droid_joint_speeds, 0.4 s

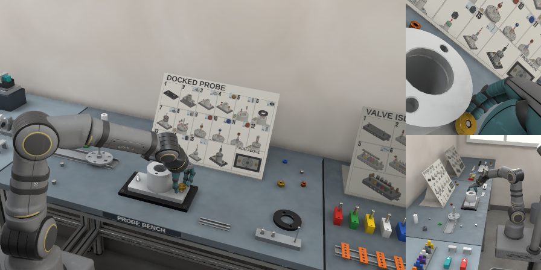R joints -9 4 -58 109 32 40 -49, 398 -274 897, -1 0 -100, 95 -32 -1, 36, tips 13 15 105, 20 63 105, 6 63 105. Torso joints 387. Base. Camera -497 -519 1592, 86 19 -48, 26 -96 9

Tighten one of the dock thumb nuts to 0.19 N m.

[0.26, 0.20, 0.08, -0.16, 0.35, 0.42, -0.66, 0.56, 0.000, 0.000, 0.000, 0.000, 0.000, 0.000, 0.000, 0.000, 0.000, 0.000, 0.000, 0.000, 0.000]
